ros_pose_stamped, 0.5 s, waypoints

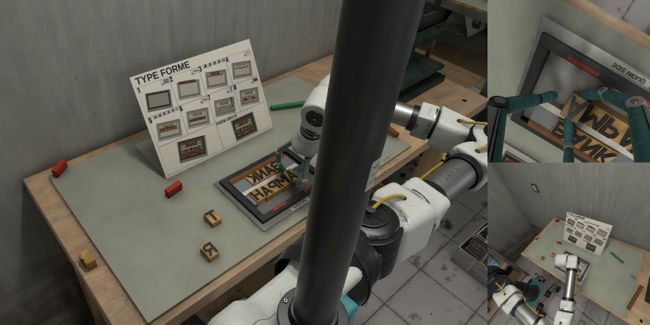R 398 -467 46, 24 -12 -96, 7 99 -11, 40, tips 0 -26 200, 24 13 199, -23 13 199. Base. Camera -117 242 854, 53 -52 -67, -66 -75 5
pose: {position: {x: 0.3978, y: -0.4673, z: 0.0456}, orientation: {x: 0.026, y: 0.991, z: -0.059, w: 0.121}}
gripper: {position: 0.0402}
thumb: {thumb_x: 0.0000, thumb_y: -0.0260, thumb_z: 0.1998}
index: {index_x: 0.0240, index_y: 0.0125, index_z: 0.1994}
middle: {middle_x: -0.0230, middle_y: 0.0131, middle_z: 0.1993}
base: {forward: 0.0000, left: 0.0000, turn_left: 0.000}

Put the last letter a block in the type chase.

pose: {position: {x: 0.3983, y: -0.4672, z: 0.0454}, orientation: {x: 0.026, y: 0.991, z: -0.059, w: 0.121}}
gripper: {position: 0.0322}
thumb: {thumb_x: 0.0000, thumb_y: -0.0325, thumb_z: 0.1998}
index: {index_x: 0.0129, index_y: 0.0185, index_z: 0.1954}
middle: {middle_x: -0.0140, middle_y: 0.0158, middle_z: 0.1960}
base: {forward: 0.0000, left: -0.0001, turn_left: 0.000}
